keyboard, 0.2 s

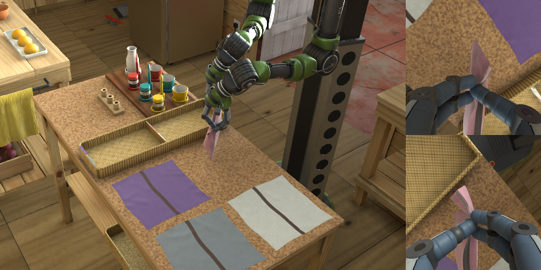R 98 996 1485, 12 99 -2, 99 -12 -6, 0, tips 0 -5 142, 12 5 144, -12 4 144. L 78 996 1329, -4 100 0, -99 -4 16, 0, tips 0 6 142, 12 -5 144, -12 -6 145. Base. Camera 1183, 2 61 79, 100 -3 0

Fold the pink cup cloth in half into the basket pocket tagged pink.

R> d1 w8 e5 l1 L> a14 w10 e6
